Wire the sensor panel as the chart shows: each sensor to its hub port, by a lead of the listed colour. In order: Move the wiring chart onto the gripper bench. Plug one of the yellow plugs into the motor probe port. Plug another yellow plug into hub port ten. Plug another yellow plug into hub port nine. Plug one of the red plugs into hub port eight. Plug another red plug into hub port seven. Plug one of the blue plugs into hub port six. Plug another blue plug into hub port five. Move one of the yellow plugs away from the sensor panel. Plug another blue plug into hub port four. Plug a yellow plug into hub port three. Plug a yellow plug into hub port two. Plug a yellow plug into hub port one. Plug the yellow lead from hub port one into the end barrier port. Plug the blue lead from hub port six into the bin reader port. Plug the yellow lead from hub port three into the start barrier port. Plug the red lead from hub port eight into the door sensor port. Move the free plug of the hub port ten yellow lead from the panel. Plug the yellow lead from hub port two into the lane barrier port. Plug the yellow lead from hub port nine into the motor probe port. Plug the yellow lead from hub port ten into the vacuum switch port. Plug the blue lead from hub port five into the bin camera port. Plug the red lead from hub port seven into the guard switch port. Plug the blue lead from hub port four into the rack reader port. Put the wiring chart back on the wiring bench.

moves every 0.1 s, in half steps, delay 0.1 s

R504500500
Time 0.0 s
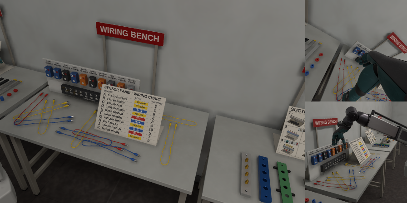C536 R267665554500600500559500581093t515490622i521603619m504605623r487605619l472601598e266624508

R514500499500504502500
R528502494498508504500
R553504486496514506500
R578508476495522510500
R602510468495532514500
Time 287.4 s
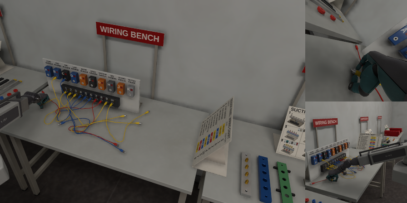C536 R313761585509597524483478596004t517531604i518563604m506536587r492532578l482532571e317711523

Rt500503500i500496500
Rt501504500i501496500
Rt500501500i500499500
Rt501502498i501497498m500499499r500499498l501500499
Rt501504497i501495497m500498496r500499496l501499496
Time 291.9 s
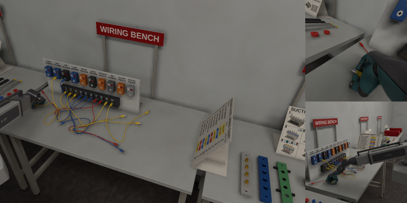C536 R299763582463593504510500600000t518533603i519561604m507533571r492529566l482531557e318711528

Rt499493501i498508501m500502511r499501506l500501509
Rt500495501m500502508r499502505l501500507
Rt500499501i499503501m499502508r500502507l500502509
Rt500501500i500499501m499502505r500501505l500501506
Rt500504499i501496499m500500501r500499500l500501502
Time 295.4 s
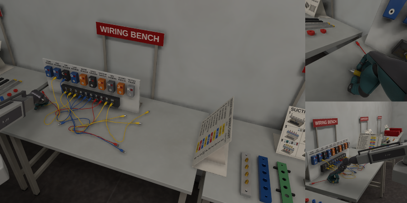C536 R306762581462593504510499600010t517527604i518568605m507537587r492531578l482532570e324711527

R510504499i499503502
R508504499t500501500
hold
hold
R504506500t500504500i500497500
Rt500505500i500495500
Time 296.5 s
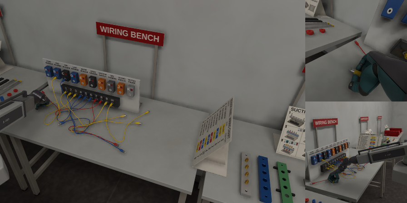C536 R307762580462593504510500600002t518532604i519562605m507537587r492531578l482532570e325711526

R504500502t500503500i501495499
R504496502t499500500i500499499
R502490502t499504499i500496498m500499498r500499498l501500499
R502480500t500505498i500495497m500498496r500499496l502499496
R500470500t500503499i500497499m500498496
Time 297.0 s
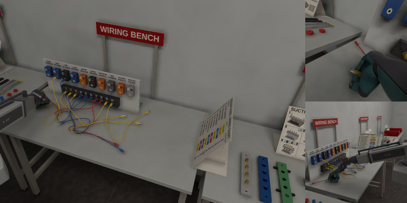C536 R307762581462593504510500600000t517533604i519558604m507536586r492531578l482532570e325710527

R502460498m500498496r500499496l501499496
R504450498t500502498m500498496r500499496
R504448500i501496498m500499496r500499496l500500498
R502454500
R502468500
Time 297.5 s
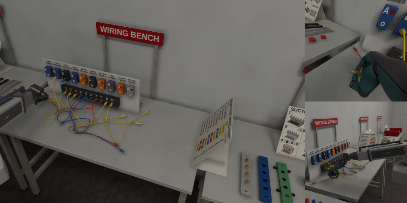C536 R308750580462593504510500600000t518535604i519559604m507533580r492530572l483531564e325701526

R502486500
hold
hold
hold
R502498500
R496492500498504498500t500504498i501494497m500500498r500500497l501500499
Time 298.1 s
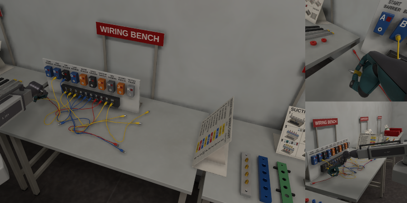C536 R307746580462593504510500600000t518535604i519559604m507534579r492530571l483531564e325698526

R490484499498508498500m500499496r500499496l501500497
R478472498496514498500t500505497i501494496m500499496r500499496l501500497
R466462499494520496500m500499496r500499496l501500497
R456456505492530495500i501493496m500499496r500500496l501500497
R451452512492538495500t501506497m500500496
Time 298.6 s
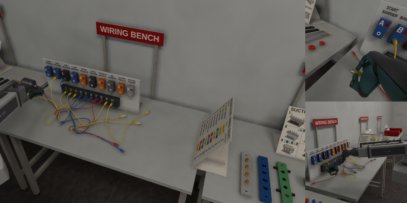C536 R301740580465594505523503597000t517535604i519558604m507533574r492529567l483531560e318692525

R456450522492548495500t501507496i502491495r499500497
R462454529492558497500t501508495m500500498r499500497
R475460534494566498500t501509495i502490494l500500499
R487466537496570498500t501510494i502489493
R501472538500572498500
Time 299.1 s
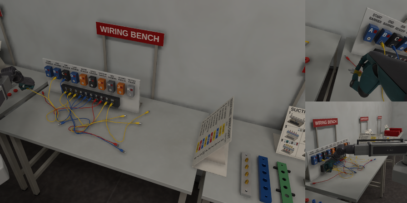C536 R292728587473595514568508573000t518535604i520558604m507532570r492528564l483531557e295680531

R513478535502576498500
R528480528506576498500t502511493
R542480523508576495500
R553484516510574495500
R559486513511574493500
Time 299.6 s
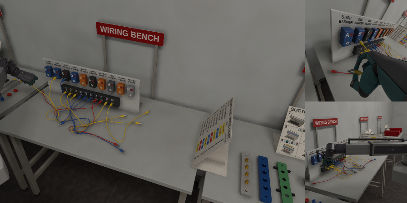C536 R298722595491594532599505513000t516536605i525556603m507532570r492528564l482531557e282675546

R559490515509564491500
R554494522507550491500t504511492
R540500527504532496500
R528506530502516498500
R518506527t504508493i496493497m500500499
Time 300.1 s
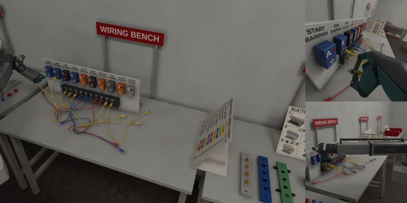C536 R312720601512591539595500469000t517536605i525556603m507532570r492528564l482531557e283676561

R510502519t502504495i495496498
R505500510
Ri499495497
Rm500500501
hold
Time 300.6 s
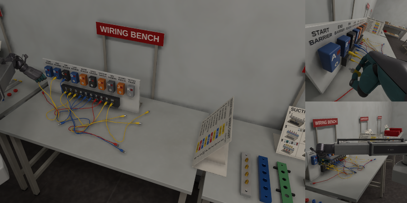C536 R313720604513591539595500468000t519536604i519559604m507532569r492528564l482531557e284676566

hold
hold
R507502517
R515504533
R517506541
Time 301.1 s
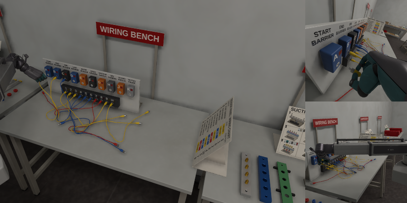C536 R314721607513591539595500468000t519536604i519559604m507532570r492528564l482531557e285677567

R517502539
R512500529
R507498517
R505498508
R504498504
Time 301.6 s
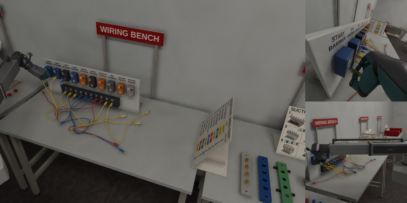C536 R316721614513591539595500468000t519536604i519559604m507532570r492528564l482531557e287677576

R504496506
R504494506
R504494504t500504497i502493497
Rt500506496i502492496
Rt500507496i502491495
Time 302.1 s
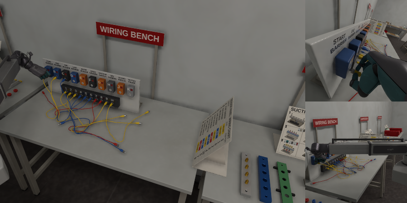C536 R317720615513591539595500468000t518536604i519559604m507532570r492528564l482531557e287676576

R502500504t500508495i501490494
Rt501509494i501489494
hold
Rt501510493m500500499
hold
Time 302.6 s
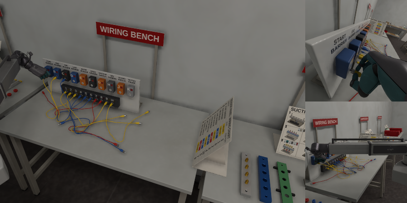C536 R317720615513591539595500468000t518536604i519558604m507532570r492528564l482531557e287676577

Rt502515489i503485490m500501500l501500501
Rt502516488i504484489
R504498506t502518488i504483488
R505498512
R505500516t502518487m500500499
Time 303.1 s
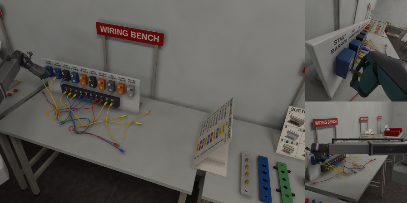C536 R317720615513591539595500468000t517536605i519558604m507533570r492528564l482531557e287676577

R505500518
R506500520
R506502520
R505502516
hold
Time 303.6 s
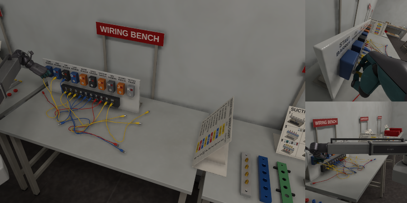C536 R317720618513591539595500467000t515537604i519558604m507533570r492528564l482531557e287676579

hold
hold
hold
R502504504
R500504498
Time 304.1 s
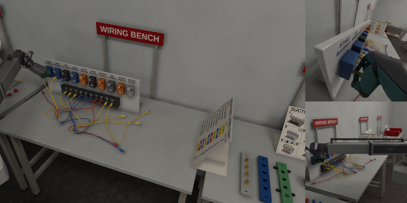C536 R317720618513591539595500468000t515537604i519558604m507533570r492528564l482531557e287676580

R498504494
R497502492t504514492i503487492l501500500
Rt501505497i501496498l501500500
Rt498500499i500501500r500500501l500500501
R500500498t498499499r500500501l500500501
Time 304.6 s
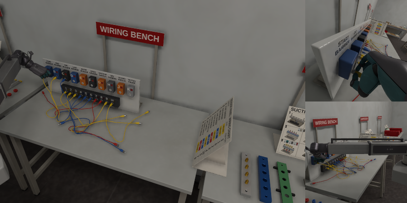C536 R317720617513591539595500468000t518536605i519558604m507533570r492528564l483531557e287676578

Rt498499500i499501501r500500499l500500501
Rt499498500i499501500r500500499l500500499
Rt499497500i499503500
Rt501494500i499508501m500500504r500500503l501500504
Rt501493500i498511501m500501505r500499505
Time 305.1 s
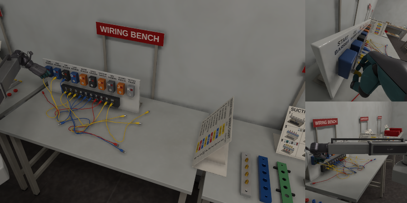C536 R317720617513591539595500468000t515533604i518561604m507533570r492528564l482530556e287676578

Rt502495500i499508501m499502511r499502509l500501509
Ri500502500r499501506l500501505
Rm500503508l500500506
Rm500501503r500501503l501500505
Rm500501503r500501503
